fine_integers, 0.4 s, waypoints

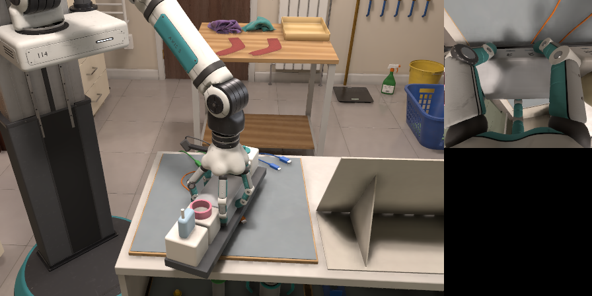R 727 101 945, 0 -3 -100, 50 87 -2, 103, tips 0 -68 146, 59 -28 149, 48 61 146, -19 27 147, -67 -16 146. Base. Camera 1299 -414 1560, -64 56 -53, 67 75 0
72685,10100,94523,8061,30284,-376,10318,0,-6777,14616,5864,-2781,14868,4778,6150,14603,-1903,2711,14703,-6712,-1648,14609,0,0,0

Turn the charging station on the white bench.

74100,8544,95488,12401,28854,-363,8863,0,-3335,14182,1728,-624,13937,1021,1468,13720,853,-1167,11492,-1324,-552,13381,-8,2,3
